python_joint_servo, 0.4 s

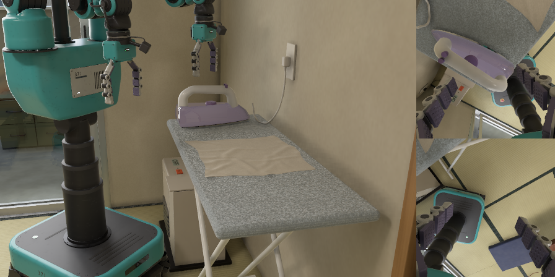R joints 2 35 161 1 89 -3, 446 -188 936, 2 1 -100, 2 -100 -1, 105. L joints 0 33 152 -1 89 1, 483 181 961, 2 1 -100, 2 -100 -1, 100. Torso joints 264. Camera 1284 -1052 1213, -51 80 -32, 84 54 0
right.servo_j([0.032, 0.607, 2.809, 0.011, 1.551, -0.055])
right.gripper.move(0.105)
left.servo_j([0.000, 0.579, 2.658, -0.009, 1.553, 0.024])
left.gripper.move(0.100)
torso.move(0.264)

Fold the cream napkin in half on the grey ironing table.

right.servo_j([0.088, 0.628, 2.742, 0.128, 1.380, -0.325])
right.gripper.move(0.077)
left.servo_j([-0.176, 0.548, 2.686, -0.123, 1.418, 0.411])
left.gripper.move(0.077)
